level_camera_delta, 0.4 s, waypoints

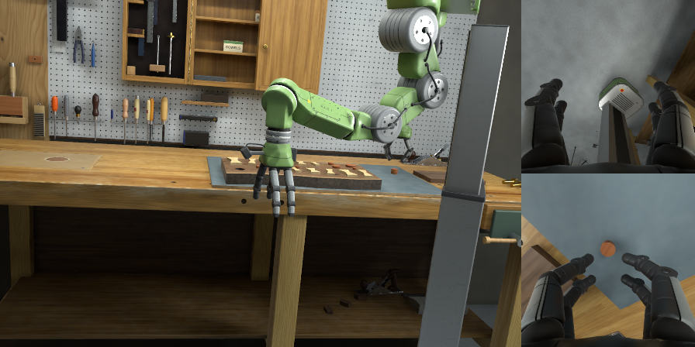R 628 365 2175, 1 100 1, -89 0 46, 40, tips 19 -28 147, 18 28 146, -18 28 147, -18 -28 147. L 56 332 1187, 0 100 0, -32 0 95, 126, tips 18 74 147, 18 -74 147, -18 -74 147, -18 74 147. Base. Camera 1315, 2 22 98, 100 -8 0

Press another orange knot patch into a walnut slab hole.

R501539501500500500499t500500500i500500500m500498500r500502500 L500500500500500500500 B500500500
